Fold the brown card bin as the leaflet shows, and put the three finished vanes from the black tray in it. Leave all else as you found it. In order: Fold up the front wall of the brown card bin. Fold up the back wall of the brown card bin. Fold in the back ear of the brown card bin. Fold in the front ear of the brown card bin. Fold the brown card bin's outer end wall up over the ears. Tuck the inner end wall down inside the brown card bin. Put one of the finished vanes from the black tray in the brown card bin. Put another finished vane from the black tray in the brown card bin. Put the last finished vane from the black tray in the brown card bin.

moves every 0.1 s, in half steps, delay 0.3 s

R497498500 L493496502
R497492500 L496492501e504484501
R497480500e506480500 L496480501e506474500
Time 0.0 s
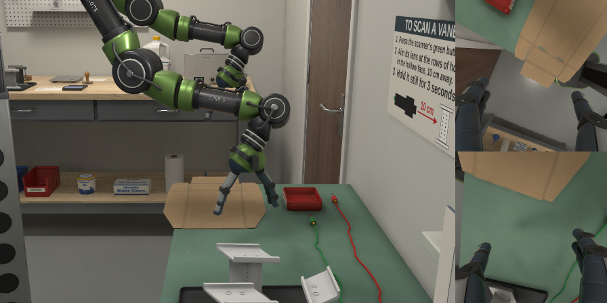C517 R509621542500600500591500540126t500425646i512574647m488574647e443543565 L500589649500600500409500459126t500575645i512426647m488426647e433509666

R496468501e506468500 L496468501e506462500
R496466501e506464500 L493466502e503460500
Re506474500 L492476500e503470500
L493488502e503482500
Le506490500
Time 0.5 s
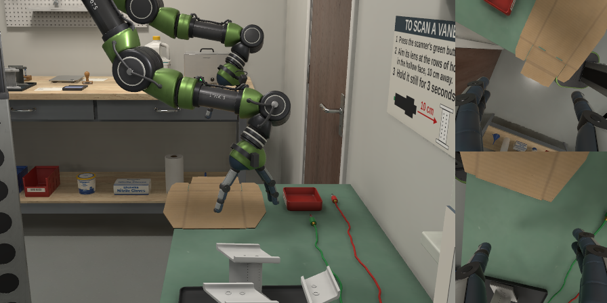C517 R509619542500600500591500540126t500425646i512574647m488574647e443541565 L501586649500600500409500459126t500575645i512426647m488426647e433507666

hold
hold
hold
B500500499
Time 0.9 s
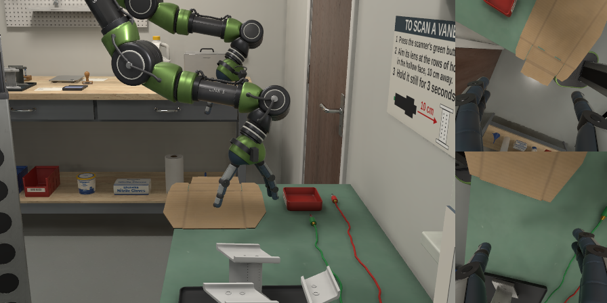C517 R509616542500600500591500540126t500425646i512574647m488574647e443539565 L500584649500600500409500459126t500575645i512426647m488426647e433504666

B503503490
B509507474
B516511456
B521514443
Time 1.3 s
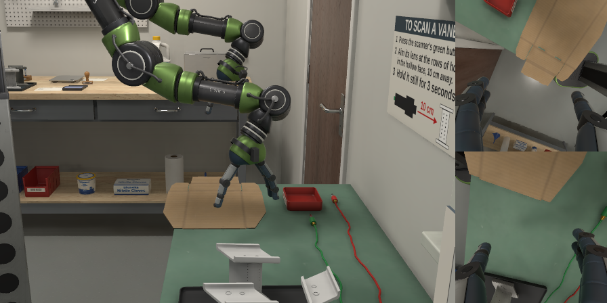C517 R509616542500600500592500540126t500425646i512574647m488574647e443539565 L501584649500600500409500459126t500575645i512426647m488426647e433504666

B524516435
L497500503 B525517433
B523515437
B518512448
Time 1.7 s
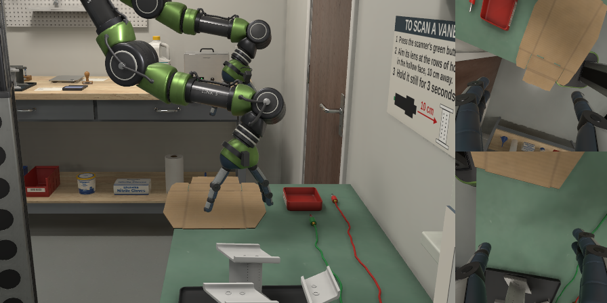C517 R503616531500600500595500530126t500425646i512574647m488574647e440538562 L506583639500600500405500469126t500575645i512426647m488426647e442504663

B512508464
B506504482
hold
hold
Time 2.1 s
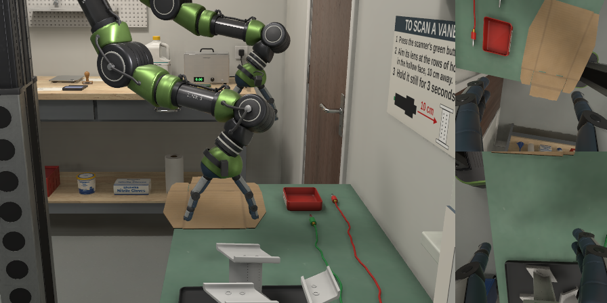C517 R493616517500600500599500513126t500425646i512574647m488574647e435539557 L515584622499600500401499487126t500575645i512426647m488426647e455504656

hold
hold
hold
hold
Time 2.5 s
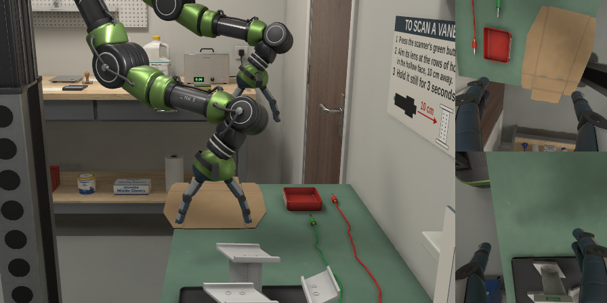C517 R490616513500600500600500510126t500425646i512574647m488574647e434539557 L515584618500600500401500490126t500575645i512426647m488426647e457505655

hold
hold
hold
Rt500498499i500502499m500502499
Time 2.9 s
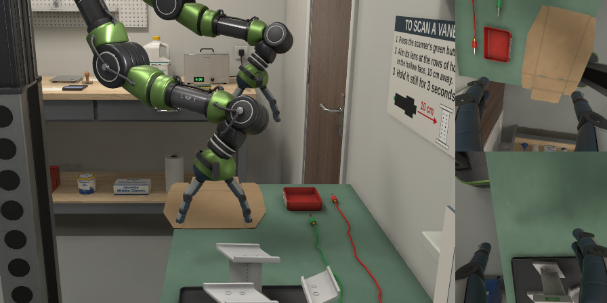C517 R491616514500600500600500510126t500425646i512574647m488574647e435539556 L516584618500600500401500490126t500575645i512426647m488426647e457504655

Rt500492496i500508496m500508496
Rt500482490i500518490m500518490
Rt500477484i500524485m500524485
Rt500480485i500521485m500521485
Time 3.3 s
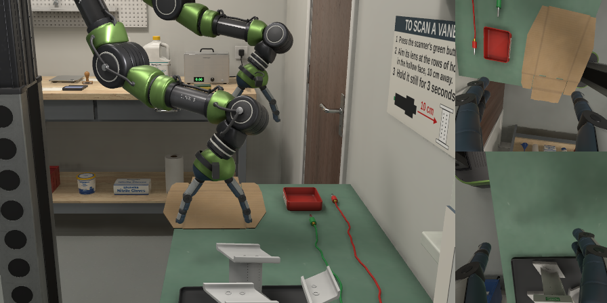C517 R490616514500600500600500510126t500425645i512574647m488574647e434539557 L515584618500600500401500490126t500575645i512426647m488426647e457504655

Ri500513490m500513490
hold
hold
hold
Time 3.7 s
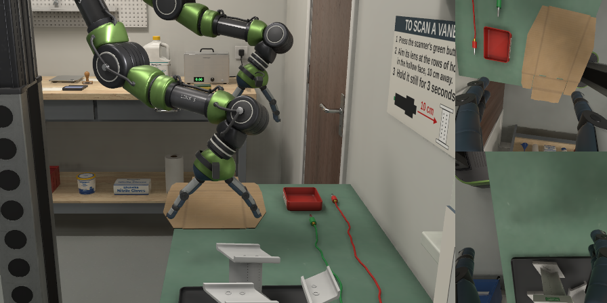C517 R491616514500600500600500510126t500402631i512597633m488597633e434539557 L516584618500600500401500490126t500575645i512426647m488426647e457504655

Lt500501500i500499500m500499500
Lt500508496i500492496m500492496
Lt500518489i500482490m500482490
Lt500523484i500476485m500476485
Lt500520485i500479485m500479485
hold
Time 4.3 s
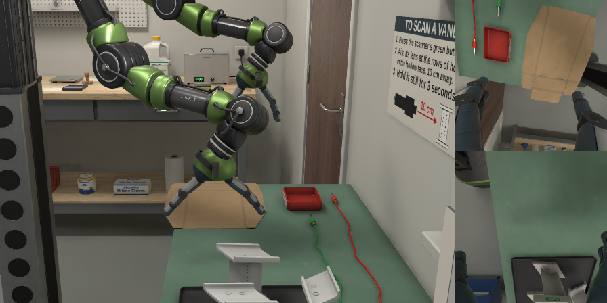C517 R491616514500600500600500510126t500397627i512602629m488602629e434539557 L516584618500600500401500490126t500577645i512424646m488424646e457504655

hold
Li500498498m500498498
hold
R502506516497508494500 L490510504499498499500t500491506i500509505m500509505
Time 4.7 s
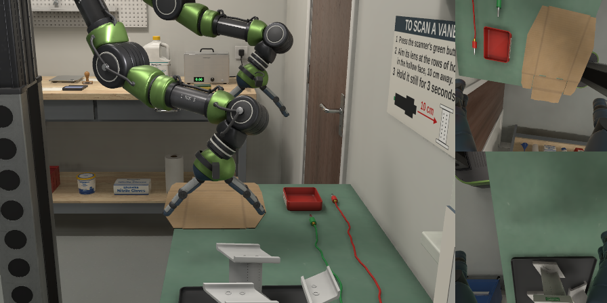C517 R491616514500600500600500510126t500397627i512602629m488602629e434539557 L516584618500600500401500490126t500600629i512401631m488401631e457504655

R511524544491526483500 L480538506496494493500t500487509i500513508m500513508
R517536572487542476500 L468564508494492489500t500487509i500513508m500513508
R518532582487556473500 L456580511493490485500t500489508i500512508m500512508
R515518582490562476500 L449580512493490485500t500488508i500512508m500512508
R513506576493566482500 L444578515491488486500t500488507i500511507m500511507
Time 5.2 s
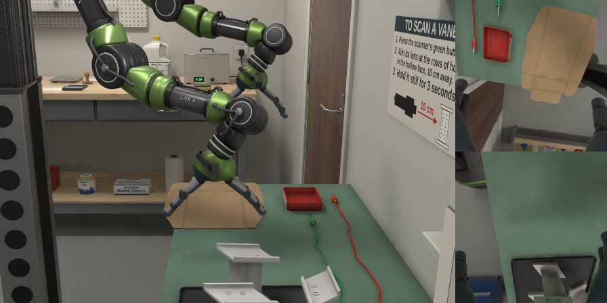C517 R491618516503600499600497505126t500397627i512602629m488602629e433540558 L515586618501600500401501489126t500596632i512406634m488406634e456507656

R510498573497566486500 L439574517491488486500t500488506i500511506m500511506
R507492573498566490500 L435568518490486485500t500490504i500511504m500511504
R507488576501566493500 L430562521490486485500t500490502i500510502m500510502
R503484583504568496500 L424554524490486485500t500487501i500513501m500513501
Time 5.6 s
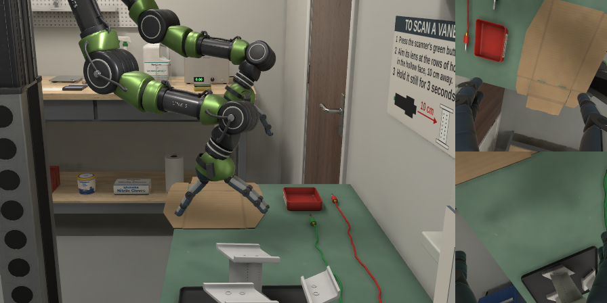C517 R495622529514598488594483472126t500397627i512602628m488602628e426544565 L508600620509600496402508482126t500581642i512420643m488420643e443524661

R501484590507568498500 L417546528490486487500t500488500i500512500m500512500
R497488600508568500500 L413536530488486486500t500489500i500511500m500511500
R496494608511566500500 L411526531488486486500t500489500i500511500m500511500
R491500619514566500500 L410518533488488486500i500505500m500505500
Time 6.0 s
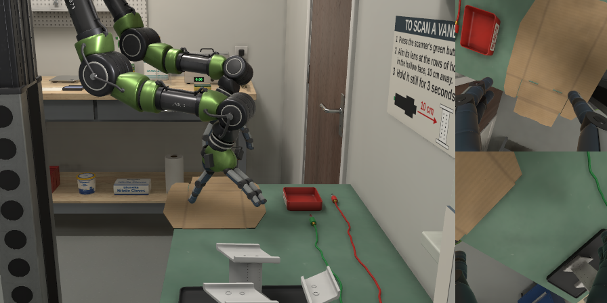C517 R497621542512598482575479438126t500397627i512602628m488602628e422546569 L497611623518598492405515474116t500567646i512434647m488434647e426538668

R485508628517566500500 L409508534490488487500t500494500i500504500m500504500
R478514635518566498500 L407500535490488487500t500499500
R471518639521566498500 L409492534490486487500t500497500i500504500m500504500
R464522641524564498500 L409484534489486489500i500502500m500502500
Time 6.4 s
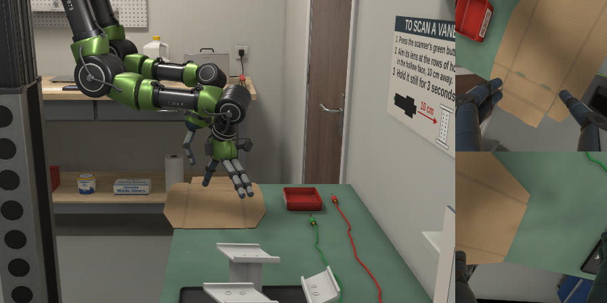C517 R496620559505599484545483412126t500397627i512602628m488602628e418547573 L483616628527596487409521465089t500553646i512447647m488447647e406547678

R467520621523554500500 L424482529491488492500t500486499i500510500m500510500
R477514575514534500500 L451486519494494494500t500498500i500502500m500502500
Lt500502500
R497502506 Lt500506500
